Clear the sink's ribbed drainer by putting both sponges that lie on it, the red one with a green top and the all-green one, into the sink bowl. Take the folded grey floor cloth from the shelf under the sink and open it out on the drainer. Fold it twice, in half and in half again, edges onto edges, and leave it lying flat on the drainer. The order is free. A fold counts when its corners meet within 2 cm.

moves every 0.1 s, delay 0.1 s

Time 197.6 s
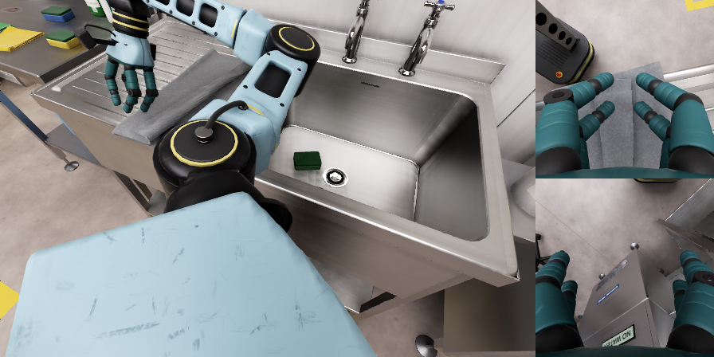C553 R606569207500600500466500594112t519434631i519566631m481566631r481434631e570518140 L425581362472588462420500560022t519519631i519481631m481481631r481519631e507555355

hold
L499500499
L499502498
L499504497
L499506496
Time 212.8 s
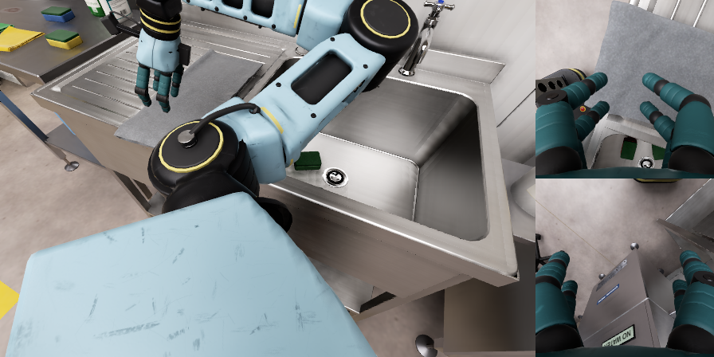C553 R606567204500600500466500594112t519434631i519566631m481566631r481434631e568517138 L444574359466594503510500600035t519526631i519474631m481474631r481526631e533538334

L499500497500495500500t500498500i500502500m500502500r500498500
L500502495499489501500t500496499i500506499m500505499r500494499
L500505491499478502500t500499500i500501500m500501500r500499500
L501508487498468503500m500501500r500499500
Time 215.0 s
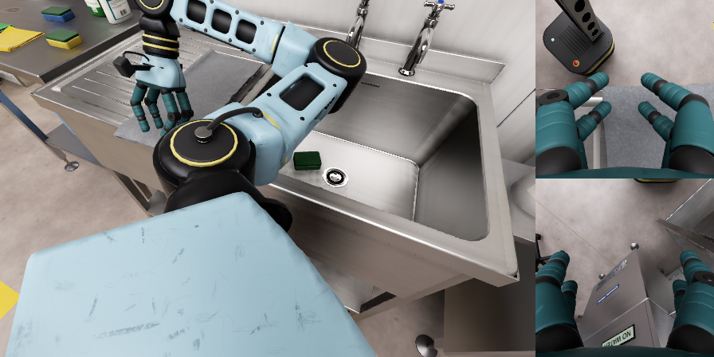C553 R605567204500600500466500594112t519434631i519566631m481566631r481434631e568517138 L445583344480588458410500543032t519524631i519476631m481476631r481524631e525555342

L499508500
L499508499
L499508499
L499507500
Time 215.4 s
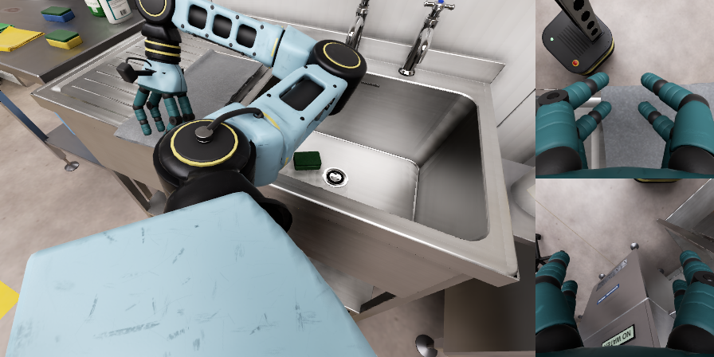C553 R605567204500600500466500594112t519434631i519566631m481566631r481434631e568517138 L445586344480588458410500543032t519524631i519476631m481476631r481524631e525556342

L499507500
L499507500
L499508500
L499508499
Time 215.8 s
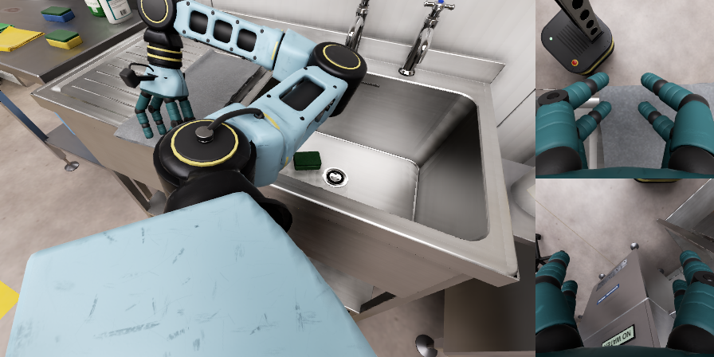C553 R605567204500600500466500594112t519434631i519566631m481566631r481434631e568517138 L445588344480588458410500543032t519524631i519476631m481476631r481524631e525556342

L499508499
L499507499
L499507500
L499507500
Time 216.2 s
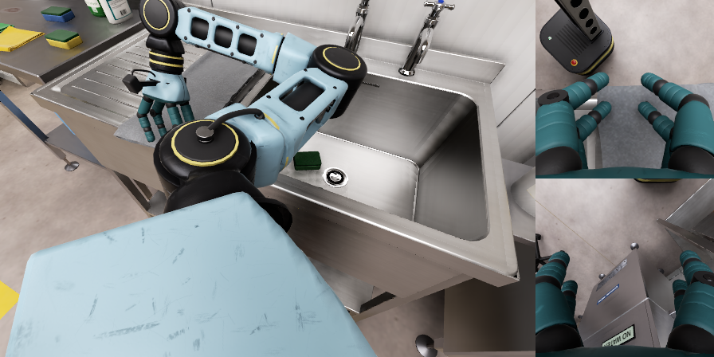C553 R605567204500600500466500594112t519434631i519566631m481566631r481434631e568517138 L445591344480588458410500543032t519524631i519476631m481476631r481524631e526557342

L499507500
L499507499
L499507499e502507498
L499508499
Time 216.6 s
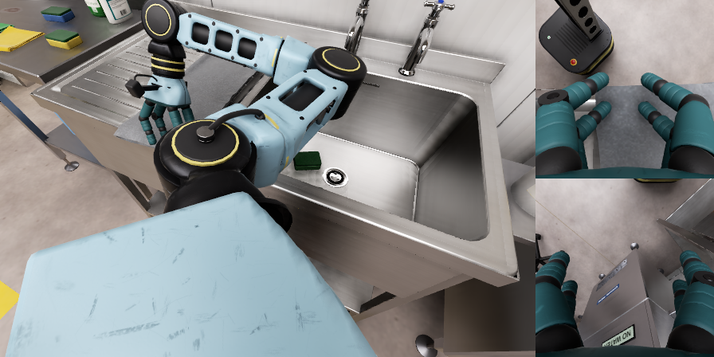C553 R605567204500600500466500594112t519434631i519566631m481566631r481434631e568517138 L445593344480588458410500543032t519524631i519476631m481476631r481524631e526558341

L499508499
L499508499m500499500
L499499500m500499501r500500501
Lr500500501
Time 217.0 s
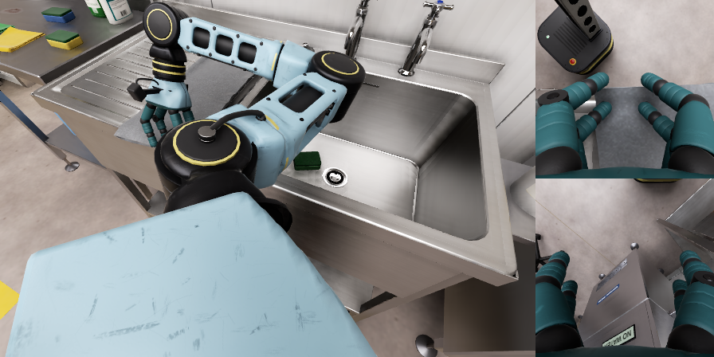C553 R605567204500600500466500594112t519434631i519566631m481566631r481434631e568517138 L445594344480589458410500543032t519524631i519476631m481477630r481524630e525559342

hold
hold
Lm500499501r500501501
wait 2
L499502499
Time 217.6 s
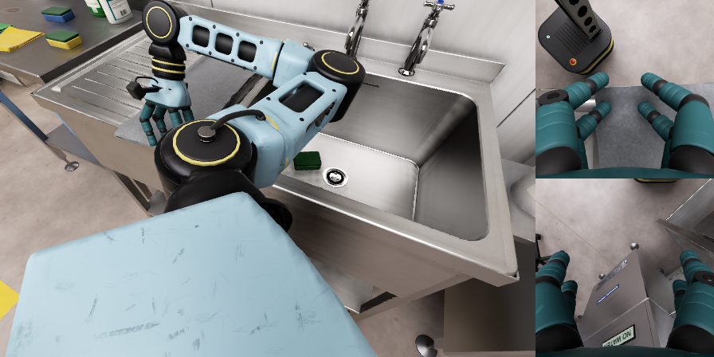C553 R605567205500600500466500594112t519434631i519566631m481566631r481434631e568517138 L445593344480588458410500543032t519524631i519476631m481476632r481523631e526559341

Lt500495500i500505500m500506500r500494500
hold
Lt500495500i500505500m500506499
Lt500495500i500505500m500506500r500494500
Lt500495500i500505500m500506500r500494500
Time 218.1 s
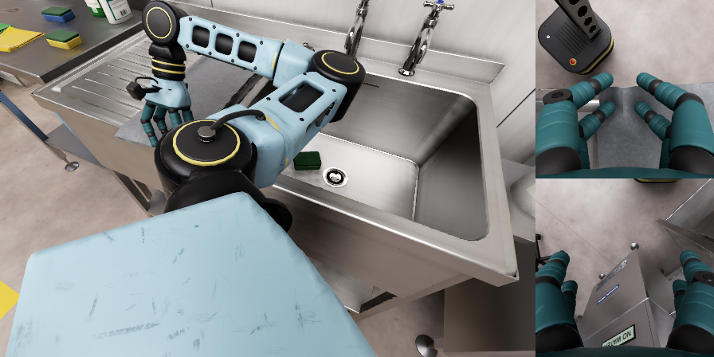C553 R605567205500600500466500594112t519434631i519566631m481566631r481434631e568517138 L445594344480588458410500543021t519518631i519481631m481482631r481518631e525559342

Lt500495500i500505500m500505500r500494500
Lt500495500i500505500m500506500r500494500
Lt500495500i500505500m500506500r500494500
Lt500495500i500505500m500506500r500494500
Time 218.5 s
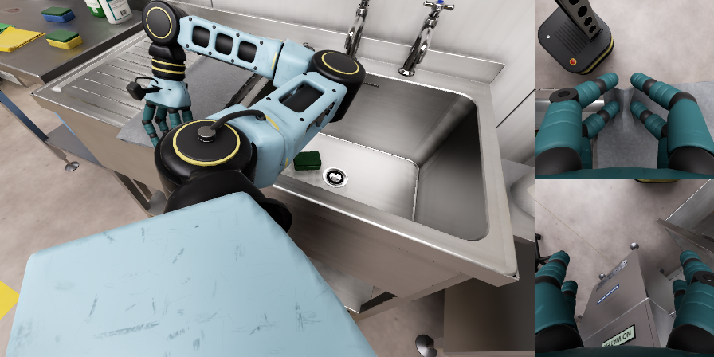C553 R605567205500600500466500594112t519434631i519566631m481566631r481434631e568517138 L445593344480588458410500543008t519512631i519487631m481487632r481513632e525559341

Lt500495500i500505500m500506499r500494499
Lt500495500i500505500m500507499r500498499
Lt500495500i500505500m500502499
L499498499t500495500i500505500m500502499
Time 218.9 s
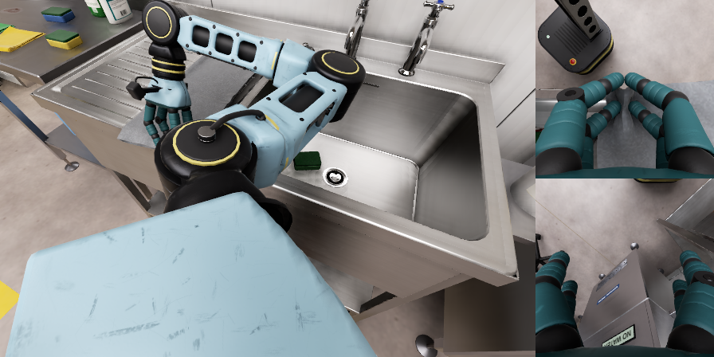C553 R605567205500600500466500594112t519434631i519566631m481566631r481434631e568517138 L445593344480589458410500543000t519506631i519492631m481489632r481513632e525559342

L499489500t500494500i500505500
L499480500i500507499
L500473499t500497499i500504498m500503499r500497499
L500476498t500493496i500511495m500510496r500491497
